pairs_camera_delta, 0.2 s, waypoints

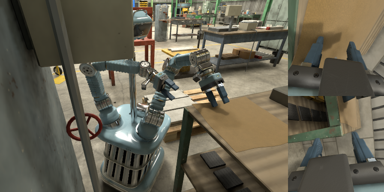R 151 -16 839, 67 61 -42, 11 -64 -76, 67. L 337 28 730, 35 92 -15, 37 -29 -88, 54. Camera 1311, -1 -88 -48

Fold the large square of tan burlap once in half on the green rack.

R: position x=+0 y=+0 z=+0 | L: position x=-20 y=-6 z=+15 rotation rx=+0.0 ry=-3.3 rz=-1.2 grip=+1
